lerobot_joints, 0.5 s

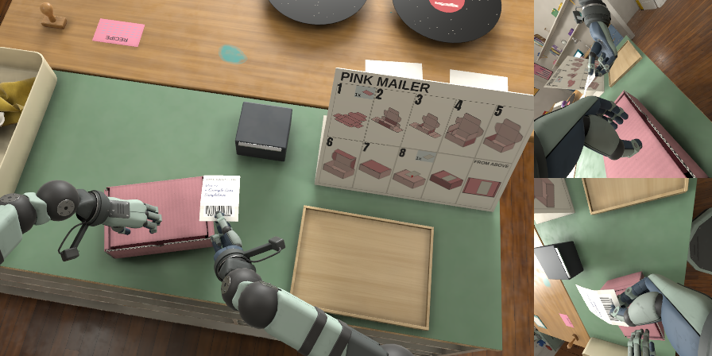R joints 108 60 93 129 65 17 137, 525 -174 170, 92 38 -9, -9 -2 -100, 0, tips 12 32 105, 20 41 105, 6 41 105, -8 36 48. L joints 138 -2 13 88 -34 -33 -49, 514 -4 121, 0 0 -100, -14 99 0, 38, tips 13 -15 104, 17 -65 105, 3 -67 105, -11 -66 102. Torso joints 616. Base. Camera 224 -263 1100, 38 0 -92, 1 -100 1
{"right_j1.pos": 107.6, "right_j2.pos": 59.8, "right_j3.pos": 92.6, "right_j4.pos": 129.4, "right_j5.pos": 65.3, "right_j6.pos": 17.2, "right_j7.pos": 136.5, "right_grip.pos": 0, "right_thumb_x.pos": 12.2, "right_thumb_y.pos": 32.0, "right_thumb_z.pos": 104.8, "right_index_x.pos": 19.6, "right_index_y.pos": 41.2, "right_index_z.pos": 105.3, "right_middle_x.pos": 5.7, "right_middle_y.pos": 41.1, "right_middle_z.pos": 105.5, "right_ring_x.pos": -8.4, "right_ring_y.pos": 35.9, "right_ring_z.pos": 47.9, "left_j1.pos": 138.0, "left_j2.pos": -1.8, "left_j3.pos": 12.6, "left_j4.pos": 87.9, "left_j5.pos": -33.8, "left_j6.pos": -32.6, "left_j7.pos": -49.1, "left_grip.pos": 47, "left_thumb_x.pos": 12.6, "left_thumb_y.pos": -15.5, "left_thumb_z.pos": 104.2, "left_index_x.pos": 17.2, "left_index_y.pos": -65.4, "left_index_z.pos": 105.2, "left_middle_x.pos": 3.2, "left_middle_y.pos": -67.1, "left_middle_z.pos": 104.9, "left_ring_x.pos": -10.9, "left_ring_y.pos": -66.3, "left_ring_z.pos": 102.2, "t1.pos": 616.4, "forward.pos": 0.0, "left.pos": 0.0, "turn_left.pos": 0.0}

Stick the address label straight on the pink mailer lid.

{"right_j1.pos": 107.7, "right_j2.pos": 47.1, "right_j3.pos": 90.6, "right_j4.pos": 124.1, "right_j5.pos": 65.9, "right_j6.pos": 15.1, "right_j7.pos": 140.8, "right_grip.pos": 0, "right_thumb_x.pos": 14.1, "right_thumb_y.pos": 39.9, "right_thumb_z.pos": 101.8, "right_index_x.pos": 18.8, "right_index_y.pos": 38.0, "right_index_z.pos": 104.3, "right_middle_x.pos": 5.1, "right_middle_y.pos": 37.5, "right_middle_z.pos": 103.6, "right_ring_x.pos": -8.4, "right_ring_y.pos": 35.9, "right_ring_z.pos": 47.9, "left_j1.pos": 130.1, "left_j2.pos": 1.2, "left_j3.pos": 12.4, "left_j4.pos": 71.8, "left_j5.pos": -30.7, "left_j6.pos": -38.7, "left_j7.pos": -43.0, "left_grip.pos": 49, "left_thumb_x.pos": 13.0, "left_thumb_y.pos": -12.9, "left_thumb_z.pos": 104.4, "left_index_x.pos": 17.2, "left_index_y.pos": -65.4, "left_index_z.pos": 105.2, "left_middle_x.pos": 3.2, "left_middle_y.pos": -65.2, "left_middle_z.pos": 105.4, "left_ring_x.pos": -10.9, "left_ring_y.pos": -65.5, "left_ring_z.pos": 102.2, "t1.pos": 616.5, "forward.pos": 0.0, "left.pos": 0.0, "turn_left.pos": 0.0}
